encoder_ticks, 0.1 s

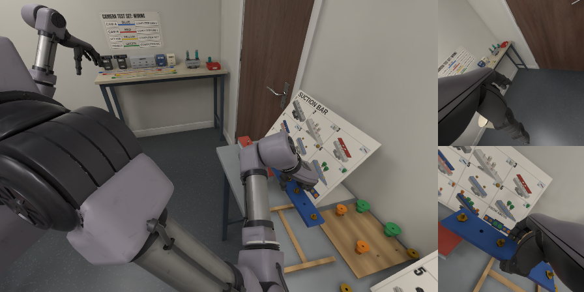R joints -4 39 120 7 -93 69, 433 -481 130, 7 4 -100, 57 -82 1, 44, tips 15 17 124, 23 75 125, 5 76 126, -12 43 55, -28 40 51. L joints 48 28 98 29 -108 4, 592 426 346, 0 0 -100, -100 0 0, 96, tips 15 12 123, 26 -105 124, 5 -106 125, -16 -106 122, -40 -102 103. Torso joints 516. Base. Camera -51 -409 623, 74 27 -62, 35 -94 1
2006,2491,3409,2126,993,2831,44,15,17,124,23,75,125,5,76,126,-12,43,55,-28,40,51,2599,2365,3164,2376,814,2093,96,15,12,123,26,-105,124,5,-106,125,-16,-106,122,-40,-102,103,516,0,0,2048

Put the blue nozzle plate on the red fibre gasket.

2127,2340,3357,2010,935,2696,29,19,52,114,22,58,122,5,58,120,-12,44,55,-27,40,51,2599,2365,3163,2376,814,2093,96,15,12,123,26,-105,124,5,-106,125,-16,-106,122,-40,-102,103,516,0,0,2048
